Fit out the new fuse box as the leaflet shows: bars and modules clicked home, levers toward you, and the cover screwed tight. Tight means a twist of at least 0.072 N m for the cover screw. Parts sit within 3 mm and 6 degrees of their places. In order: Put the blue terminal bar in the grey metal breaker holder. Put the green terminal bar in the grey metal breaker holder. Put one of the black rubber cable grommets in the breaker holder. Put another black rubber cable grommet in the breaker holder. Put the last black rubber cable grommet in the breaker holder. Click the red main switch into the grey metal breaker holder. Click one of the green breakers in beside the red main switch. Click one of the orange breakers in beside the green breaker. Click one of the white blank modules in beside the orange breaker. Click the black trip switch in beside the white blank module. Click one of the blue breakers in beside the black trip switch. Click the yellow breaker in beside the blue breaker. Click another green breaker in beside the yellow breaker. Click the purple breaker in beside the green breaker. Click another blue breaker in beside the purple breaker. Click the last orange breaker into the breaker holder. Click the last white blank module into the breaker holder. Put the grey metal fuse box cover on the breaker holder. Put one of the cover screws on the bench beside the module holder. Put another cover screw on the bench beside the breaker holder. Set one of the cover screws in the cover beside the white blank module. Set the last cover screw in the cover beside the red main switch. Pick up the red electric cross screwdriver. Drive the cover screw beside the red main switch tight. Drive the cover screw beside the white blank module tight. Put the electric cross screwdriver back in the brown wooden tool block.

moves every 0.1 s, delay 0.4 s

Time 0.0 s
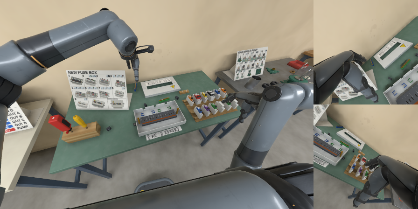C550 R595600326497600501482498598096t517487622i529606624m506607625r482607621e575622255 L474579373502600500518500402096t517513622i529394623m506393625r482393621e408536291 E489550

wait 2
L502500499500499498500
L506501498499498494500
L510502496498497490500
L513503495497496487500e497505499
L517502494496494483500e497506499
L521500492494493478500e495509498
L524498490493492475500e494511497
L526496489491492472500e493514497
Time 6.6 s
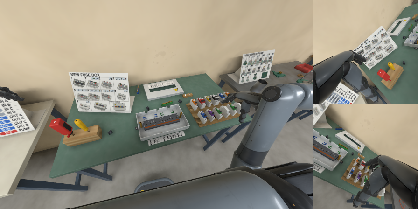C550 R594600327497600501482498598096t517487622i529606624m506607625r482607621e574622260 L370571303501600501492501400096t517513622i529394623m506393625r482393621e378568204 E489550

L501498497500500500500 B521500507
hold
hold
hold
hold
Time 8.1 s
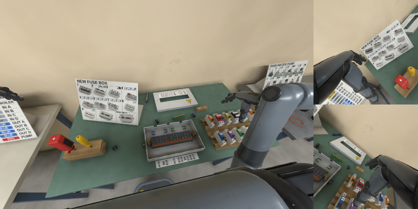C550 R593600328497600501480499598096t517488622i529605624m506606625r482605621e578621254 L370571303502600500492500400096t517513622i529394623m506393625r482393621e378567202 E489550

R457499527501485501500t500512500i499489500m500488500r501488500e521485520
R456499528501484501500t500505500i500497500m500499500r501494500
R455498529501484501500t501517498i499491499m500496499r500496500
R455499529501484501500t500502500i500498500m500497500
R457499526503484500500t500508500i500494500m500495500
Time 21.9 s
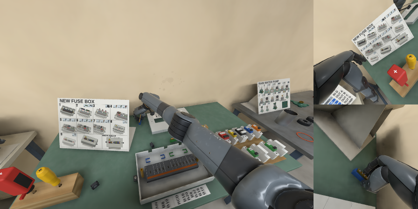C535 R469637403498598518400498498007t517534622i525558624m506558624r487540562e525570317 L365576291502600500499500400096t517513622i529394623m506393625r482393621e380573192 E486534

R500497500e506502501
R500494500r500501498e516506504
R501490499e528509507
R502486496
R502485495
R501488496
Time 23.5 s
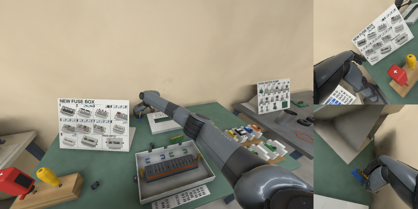C535 R469630402498598518400498498007t517534622i525558624m506558624r487542556e540574320 L365577291502600500499500400096t517513622i529394623m506393625r482393621e380573191 E486534

R500475499e501478500 L501475499e499478501
R500472499e502476501 L500472499e499476501
R501475500e501477501 L500474500e499476501
R501478500e500478500 L500478500e500478500
R500478500e500478500 L500478500e500478500
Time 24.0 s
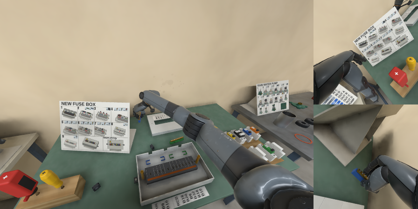C535 R469629402497598518400498498007t517534622i525558624m506558624r487542556e540574320 L365576291502600500499500400096t517513622i529394623m506393625r482393621e380573192 E486534

R500478500e499478500 L500479500e500478500
R501478500e500478500 L500478500e500478500
R500479499e500478500 L500479500e500478499
R500483500e498479499 L500483500e501480498
R500490500e497486499 L500491499e501487498
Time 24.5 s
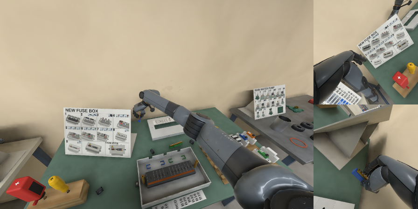C535 R469629402498598518400498498007t517534622i525558624m506558624r487542556e540574320 L365575291502600500499500400096t517513622i529394623m506393625r482393621e380572192 E486534

hold
Rt506533484m500482490r500501500 L500500500
hold
hold
hold
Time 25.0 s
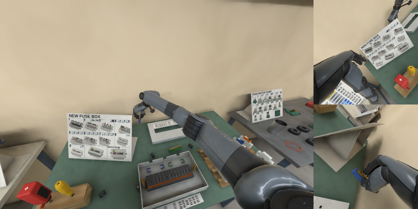C534 R469631402497598518400498498007t517534622i525558624m506558624r487542556e539575320 L365577291502600500499500400096t517513622i529394623m506393625r482393621e381573191 E486534

R503499497500498500500
R505500493500495499500
R510501488500490500500
R514501484500486500500
R516502482500484500500
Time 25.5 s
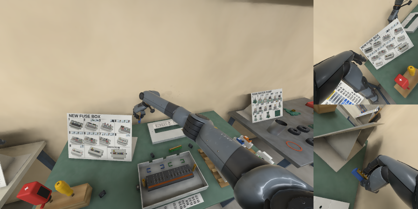C535 R470631401497598518400498497007t517534622i525558624m506558624r486543556e540575320 L365577291502600500499500400096t517513622i529394623m506393625r482393621e381573191 E486534

R515502481500483500500
R515502480499482500500
R516502480499482500500
R516501480499482500500
R517502480499482500500
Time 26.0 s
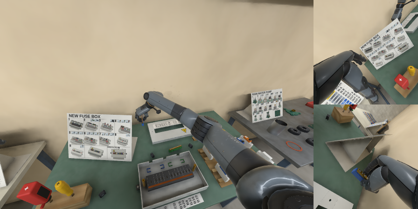C535 R476632393493598518404499473007t517534622i525558624m506558624r486543556e550578320 L365577291502600500499500400096t517513622i529394623m506393625r482393621e380573191 E486534

R517502480500483500500
R517503480500483500500
R515502479499482500500
R514502479499482500500e510499499
R512503478499483500500e511499499
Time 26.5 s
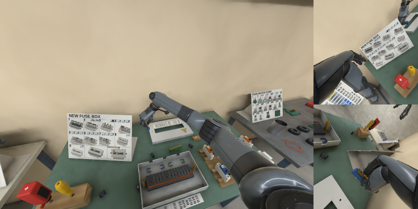C535 R484633383488598515418499443007t517534622i525558624m506558624r486543556e559581319 L365577291502600500499500400096t517513622i529394623m506393625r482393621e381573191 E486534

R510504476499483499500
R508505474499482499500
R506505474500482500500
R505505475500483500500
R506505475499483500500
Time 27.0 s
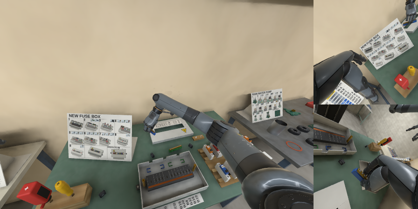C535 R491634371484598510440498420007t517534622i525558624m506558624r486543556e565582318 L365577291502600500499500400096t517513622i529394623m506393625r482393621e380573191 E486534

R506505474499483500500
R506505474500482500500
R506505474500482499500
R506505474499483499500
R506505475499483500500
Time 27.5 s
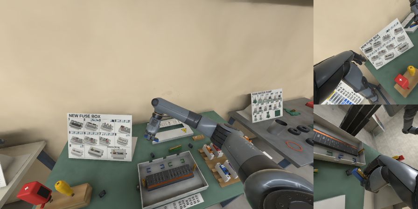C535 R494637357481598504469498405007t517534622i525558624m506558624r486543556e569584316 L365577291502600500499500400096t517513622i529394623m506393625r482393621e380573191 E486534

R506505475499483500500
R506505474500483499500e504500499
R505505474500483500500e504500499
R504508477500485500500e503503498
R504513480499489500500e502505497
